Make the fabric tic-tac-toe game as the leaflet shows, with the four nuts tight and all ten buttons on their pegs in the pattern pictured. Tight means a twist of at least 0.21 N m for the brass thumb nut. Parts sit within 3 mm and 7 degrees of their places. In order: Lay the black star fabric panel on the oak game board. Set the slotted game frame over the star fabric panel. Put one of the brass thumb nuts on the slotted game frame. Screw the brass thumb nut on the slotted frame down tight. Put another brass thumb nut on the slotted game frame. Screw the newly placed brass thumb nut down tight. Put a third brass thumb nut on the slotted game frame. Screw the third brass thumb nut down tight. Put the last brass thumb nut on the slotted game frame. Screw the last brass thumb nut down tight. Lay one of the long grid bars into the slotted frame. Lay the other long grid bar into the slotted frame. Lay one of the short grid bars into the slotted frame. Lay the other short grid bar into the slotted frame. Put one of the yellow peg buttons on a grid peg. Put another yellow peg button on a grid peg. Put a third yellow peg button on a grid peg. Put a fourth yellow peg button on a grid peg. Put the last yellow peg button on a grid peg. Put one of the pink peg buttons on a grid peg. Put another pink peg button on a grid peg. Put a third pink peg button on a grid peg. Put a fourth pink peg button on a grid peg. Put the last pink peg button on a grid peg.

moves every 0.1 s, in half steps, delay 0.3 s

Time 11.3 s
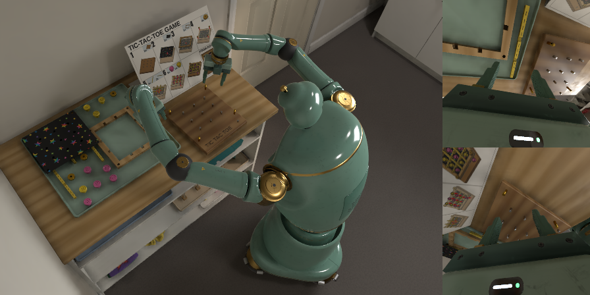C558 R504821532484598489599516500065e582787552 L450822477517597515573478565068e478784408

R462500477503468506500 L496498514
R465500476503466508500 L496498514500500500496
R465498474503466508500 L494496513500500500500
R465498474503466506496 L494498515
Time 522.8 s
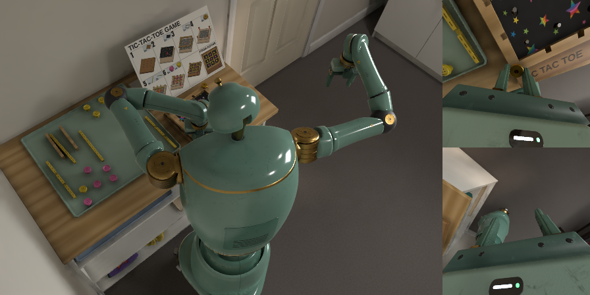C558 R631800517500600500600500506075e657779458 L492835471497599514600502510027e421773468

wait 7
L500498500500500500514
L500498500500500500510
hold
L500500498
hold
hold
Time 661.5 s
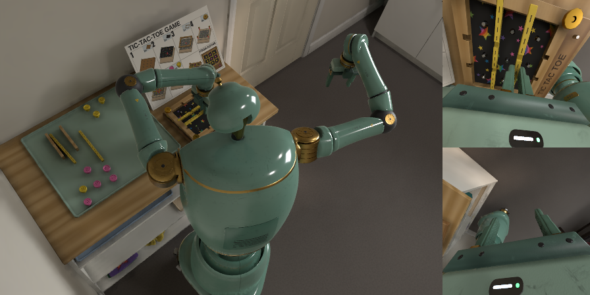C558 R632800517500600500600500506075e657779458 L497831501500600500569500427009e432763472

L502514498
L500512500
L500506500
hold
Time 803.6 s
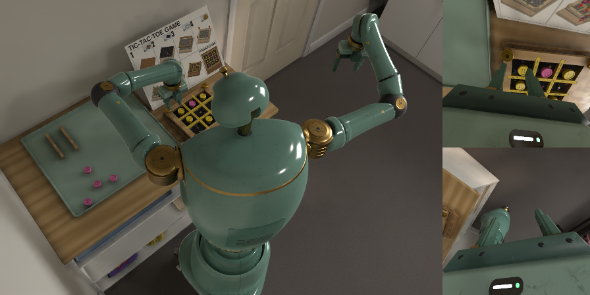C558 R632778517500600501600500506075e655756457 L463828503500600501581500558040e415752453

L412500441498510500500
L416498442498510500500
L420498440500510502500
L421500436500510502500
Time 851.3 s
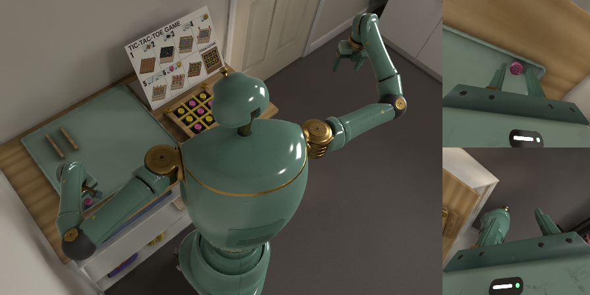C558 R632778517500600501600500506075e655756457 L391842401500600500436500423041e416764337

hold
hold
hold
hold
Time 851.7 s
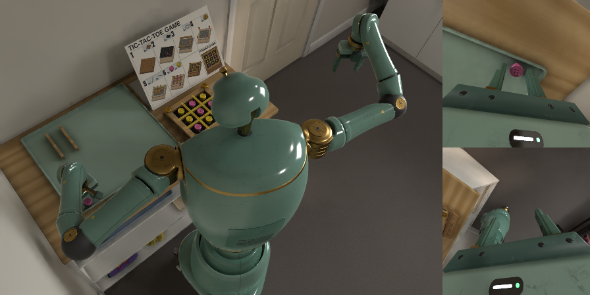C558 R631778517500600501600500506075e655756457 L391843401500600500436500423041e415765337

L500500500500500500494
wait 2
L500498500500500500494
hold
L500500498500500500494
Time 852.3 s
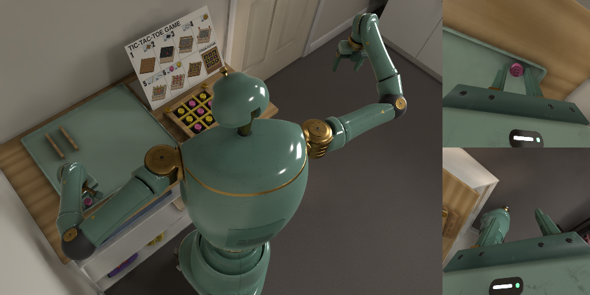C558 R631778517500600501600500506075e655756457 L391843401500600500436500423035e415765337

L500500498
hold
hold
L500500500500500500494
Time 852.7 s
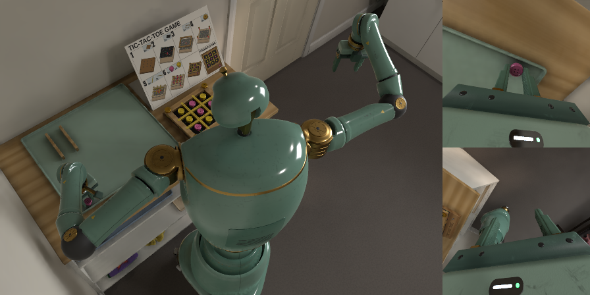C558 R632778517500600501600500506075e655756457 L391843401500600500436500423027e415765337

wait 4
L500490500
L502482500
L500476500
L496470502
L492458503e500490498
L491450509e498488502
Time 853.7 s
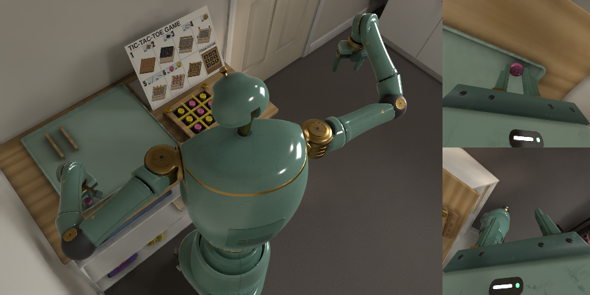C558 R631778517500600501600500506075e655756457 L391841401500600500436500423026e415764337

L501456528500502500500e482484518
L516468554e464486536
L527482576e449490554
L536492587e442496568
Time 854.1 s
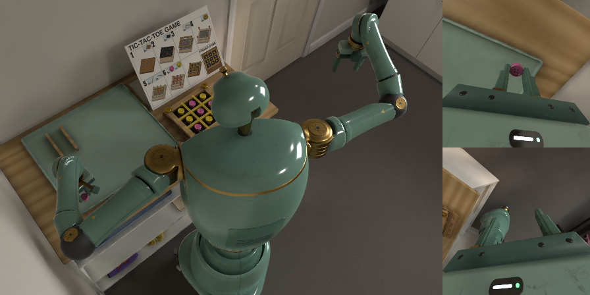C558 R632777517500600501600500506075e655756457 L390833402500600500436500423026e416761336

L540494591500502500500e443500578
L542492591e446500584
L544494592500502498500
L544492592
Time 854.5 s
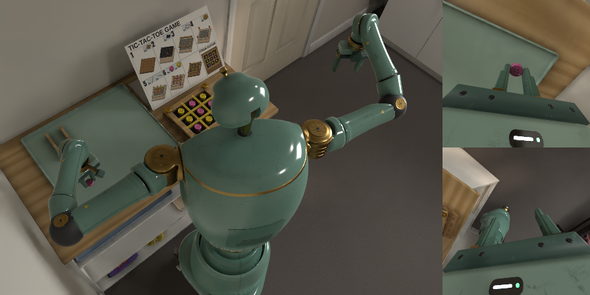C558 R631778517500600501600500506075e655756457 L395828417500600500436500423026e406759347

L548498586502502500500
L554500585502502500500
L559500583
L563498582500502500500e483504607
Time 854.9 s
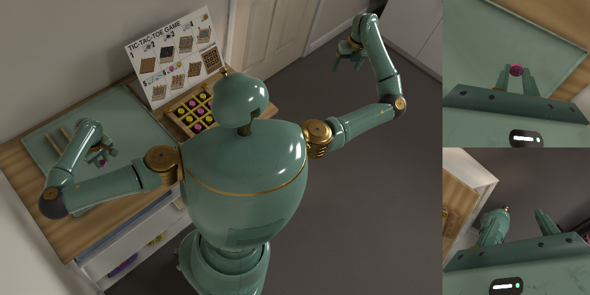C558 R631778517500600501600500506075e655757457 L404827436500600499435500424026e395759366

L572496575e492500606
L579492568502502500500e500500605
L586496556
L589498547500502498500
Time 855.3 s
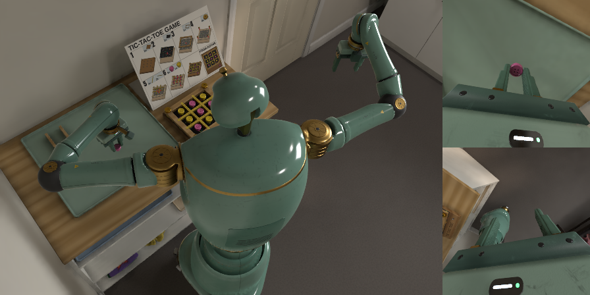C558 R631778517500600501600500506075e655756457 L416827454500600499434499425026e389761388

L592502541500502498500
L593504535
L597502533502502500500
L599498532
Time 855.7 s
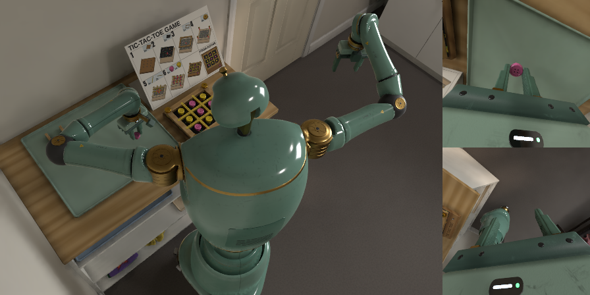C558 R631778517500600501600500506075e655756457 L433826467500600499433499426026e390761410

L597496528500502498500
L595498527
L597498531
L599496536500502500500
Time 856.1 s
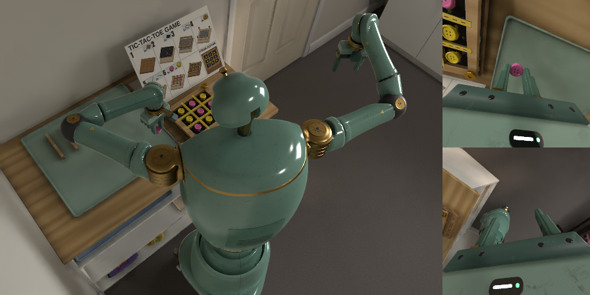C558 R631778517500600501600500506075e655756457 L453827475499600500432499427026e397762431

L599496532
L599498528
L600496526502502498500
L600494524
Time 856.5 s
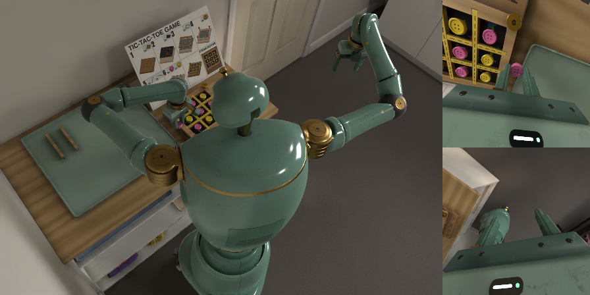C558 R631778517500600501600500506075e655756457 L474826482500600499431499427026e410761449

L600496522
L598498522500502498500
L596500521
L594500523
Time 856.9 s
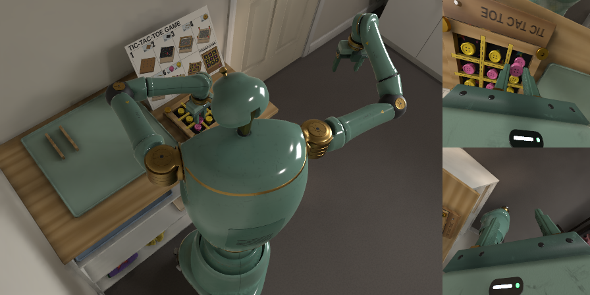C558 R631778517500600501600500506075e655756457 L495826487499600499431499428026e428760463

L586500520502502498500
L574500519
L557502515
L541506511
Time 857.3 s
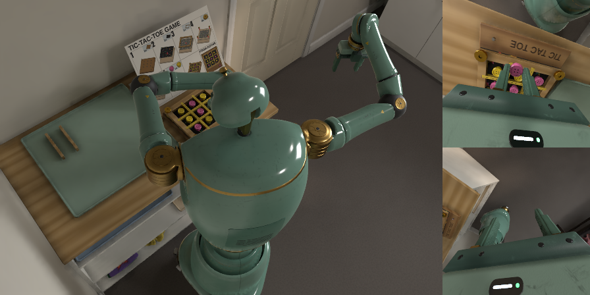C558 R632778517500600501600500506075e655756457 L516826492500600499430499429026e447761471

L525510507
L513512506
L506516503
L502518500
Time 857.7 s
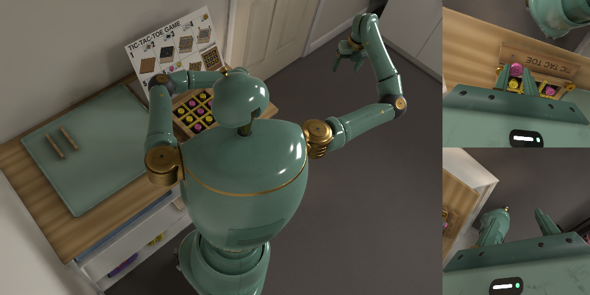C558 R632778517500600501600500506075e655756457 L529827495500600499429499429026e460762473

L498518500
L498518500
L498518500
L500518500
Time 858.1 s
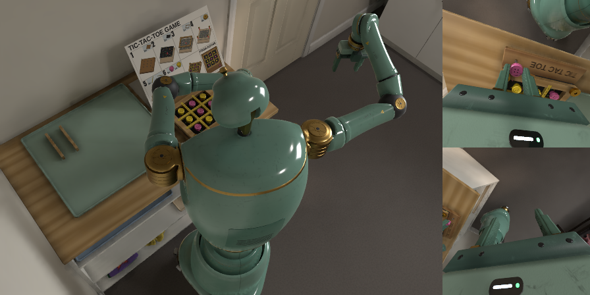C558 R632778517500600501600500506075e655756457 L531830496500600500429500429026e463764473

hold
hold
hold
hold
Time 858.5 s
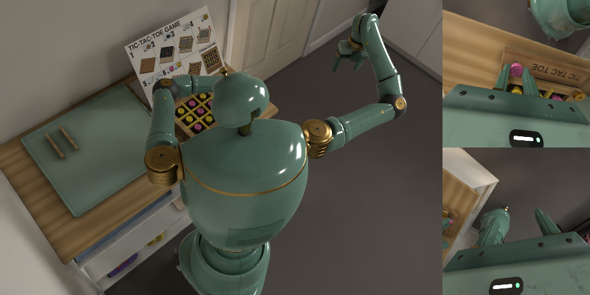C558 R632778517500600501600500506075e655756457 L530834496500600500429500429026e463767473

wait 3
L500500498
L502500496
hold
L502502498
L500502500
L500502500
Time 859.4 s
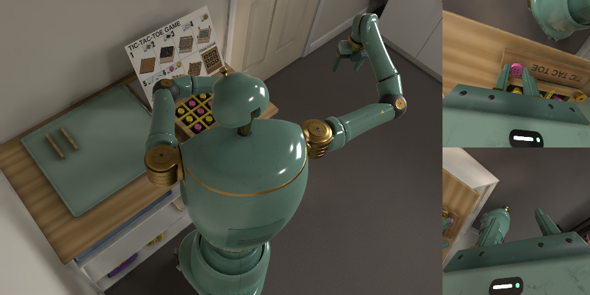C558 R632778517500600501600500506075e655756457 L531835496500600500429500429026e463768473

L500502500
L500504500
hold
L500502498
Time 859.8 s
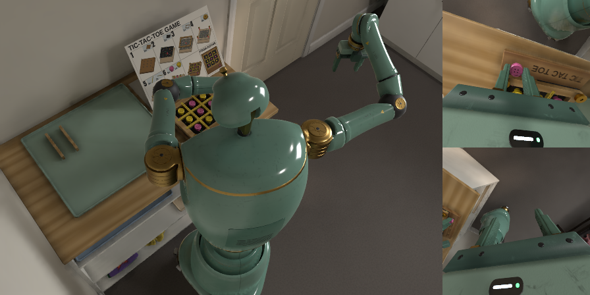C558 R632778517500600501600500506075e655756457 L531835496500600500429500429026e463768473

L500504500
L500504500
L500504500
hold
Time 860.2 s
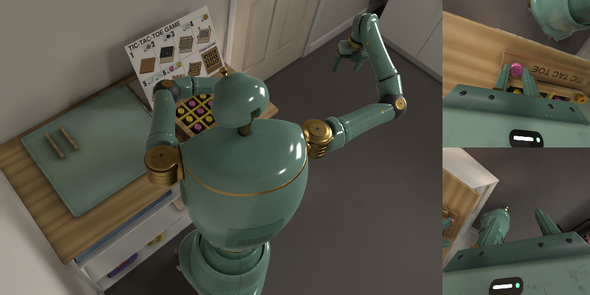C558 R632778517500600501600500506075e655756457 L531836496500600500429500429026e463768473

L500502500
L500502500
L500504500
hold
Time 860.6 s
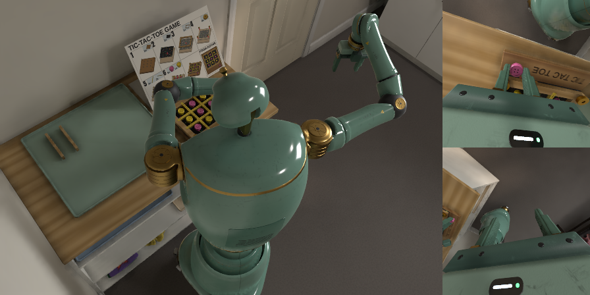C558 R632778517500600501600500506075e655756457 L531837496500600500429500429026e463769473

hold
L502500500
hold
hold
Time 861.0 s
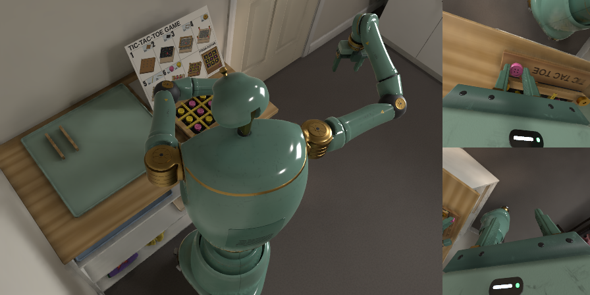C558 R632778517500600501600500506075e655756457 L531837496500600499429500429026e463770473

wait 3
L502502500
L502504500
L502504500
hold
L500502500
hold
